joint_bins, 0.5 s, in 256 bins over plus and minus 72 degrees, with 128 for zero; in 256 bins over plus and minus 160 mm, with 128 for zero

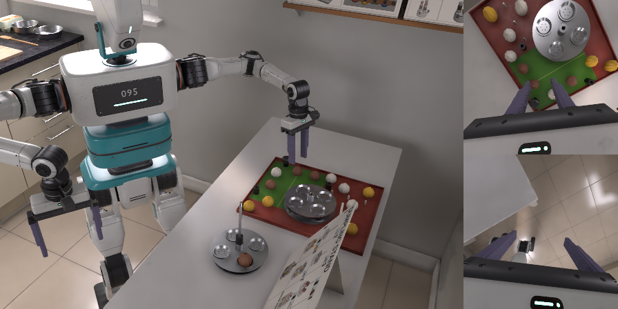R joints 112 56 -115 116 -82 79 -124, 409 -251 939, 0 0 -100, 1 -100 0, 128. L joints 114 119 -113 116 -102 86 14, 264 555 886, 13 3 -99, 25 -97 1, 54. Torso joints 365. Base. Camera 1292 -235 1758, -74 37 -56, 44 90 2

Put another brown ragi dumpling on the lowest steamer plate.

128 128 128 128 128 128 128 255 127 135 121 122 123 118 118 107 129 128 128 128
